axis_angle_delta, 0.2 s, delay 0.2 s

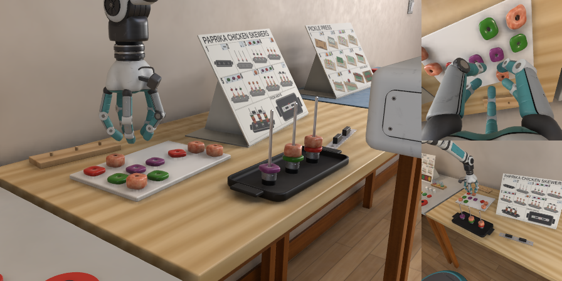R 703 38 84, -1 0 -100, 94 35 -1, 43, tips 0 -30 146, 28 -9 147, 18 24 147, -17 24 146, -28 -9 147. Base. Camera 17 628 334, 61 -74 -29, -77 -63 0

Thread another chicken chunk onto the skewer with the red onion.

position: 3.5 2.3 -1.7; rotation: 0.05 -0.63 0.77 1.1; gripper: 4.3; index: 0.1 0.0 0.0; middle: 0.0 0.0 0.0; ring: 0.0 0.0 0.0; little: 0.0 0.0 0.0
base: 0.0 0.0 0.0
